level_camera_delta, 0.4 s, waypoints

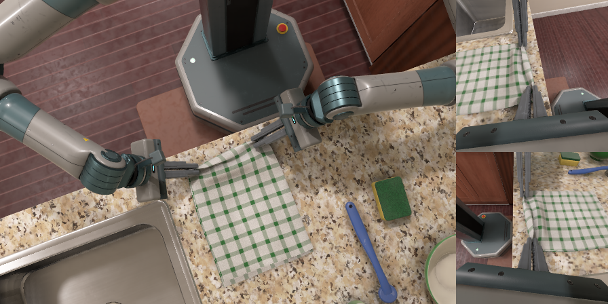R -91 983 78, 57 81 8, 14 0 -99, 4. L 70 983 149, -55 81 -20, -34 0 94, 6. Camera 1003, 0 99 12, 100 0 0

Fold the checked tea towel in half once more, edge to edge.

R501469490500500501496 L506470489501500499501
